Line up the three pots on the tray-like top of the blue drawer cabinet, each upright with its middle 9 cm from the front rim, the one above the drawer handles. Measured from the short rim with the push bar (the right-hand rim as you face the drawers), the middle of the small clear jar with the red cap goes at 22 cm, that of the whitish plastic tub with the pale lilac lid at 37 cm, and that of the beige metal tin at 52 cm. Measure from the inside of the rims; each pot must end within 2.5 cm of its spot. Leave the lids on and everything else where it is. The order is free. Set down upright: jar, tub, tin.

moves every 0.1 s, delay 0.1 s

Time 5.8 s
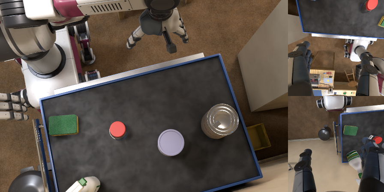C576 R404690282500600500597500526126t500425645i523574647m500574647r477574647e332653308 L509689336501600500403501475126t500576645i523426647m500426647r477426647e432653338

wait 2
L500503498502500501500
L500507496504500503500e504500499
L500512492506500504500e506500499
L500516490509501505500e508501498
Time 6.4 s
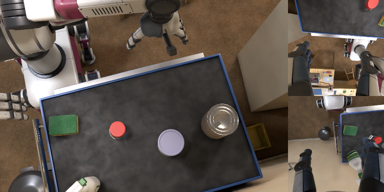C576 R404690282500600500597500526126t500425645i523574647m500574647r477574647e332652309 L509690336500600502403500475126t500576645i523426647m500426647r477426647e433653338

L499520488512501506500e511502496
L498522485514502507500e513502495
L497524483515503507500e515502495
L496526481517504506500e516503495
